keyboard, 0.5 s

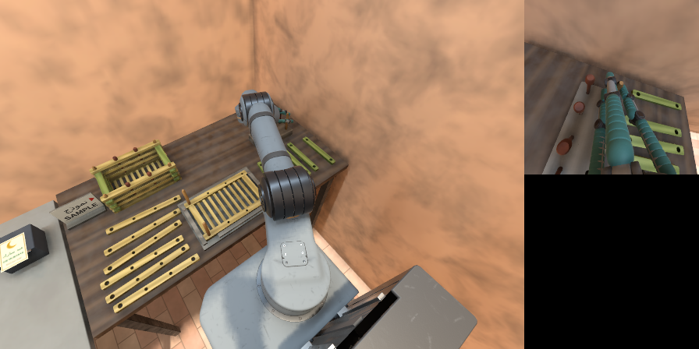R 121 766 897, 61 57 55, 71 -71 -5, 30. Base. Camera 861, 0 80 59, 100 0 0

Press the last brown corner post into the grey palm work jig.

> x29
